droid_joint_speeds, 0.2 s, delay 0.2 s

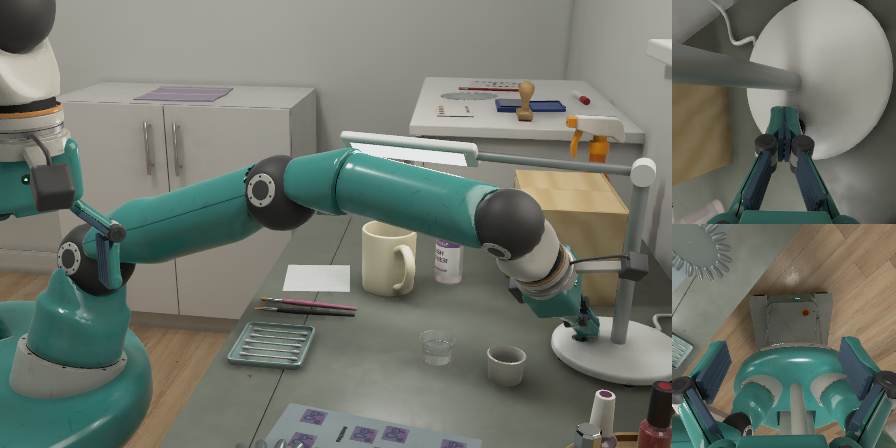R joints -39 45 39 -16 108 36, 480 33 935, 0 0 -100, 0 -100 0, 96. L joints 21 51 36 -62 73 17, 587 630 778, -1 70 -71, 48 -62 -62, 0. Torso joints 274. Camera 1049 -83 1189, -77 55 -33, 58 81 0

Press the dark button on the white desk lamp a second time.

[0.00, 0.00, 0.00, 0.00, 0.00, 0.00, 0.00, -0.01, 0.00, -0.04, 0.01, 0.03, -0.04, 1.00, 0.000]
